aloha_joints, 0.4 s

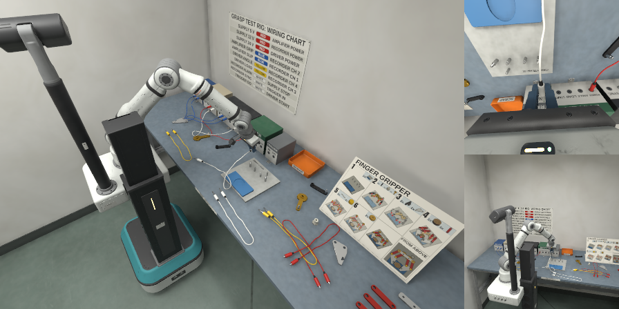R joints 124 37 95 21 34 -52, -258 -548 134, 1 -34 -94, 100 4 0, 12. Torso joints 519. Base. Camera -1013 105 1015, 60 -42 -68, -56 -83 1
[2.166, 0.648, 1.659, 0.367, 0.586, -0.916, 0.11, 0.519, 0.000, 0.000, 0.000]

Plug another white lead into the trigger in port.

[2.131, 0.839, 1.513, 0.383, 0.529, -0.905, 0.00, 0.519, 0.000, 0.000, 0.000]
